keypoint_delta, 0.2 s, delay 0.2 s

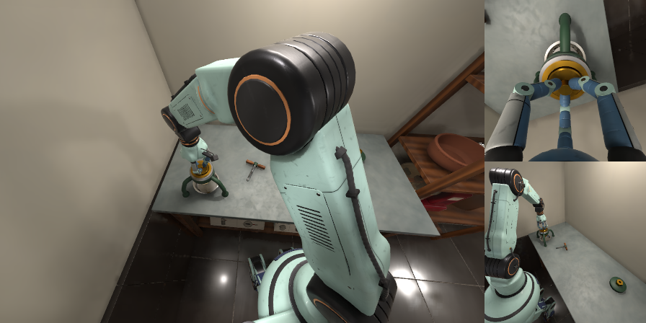R -168 541 356, 0 100 0, -87 0 -50, 16, tips 0 -15 145, 13 7 145, -15 8 146. Base. Camera 700, 0 82 57, 100 0 0

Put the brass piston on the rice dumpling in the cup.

R501516499487500493513500508t500513493i482494490m520488487 B500500500
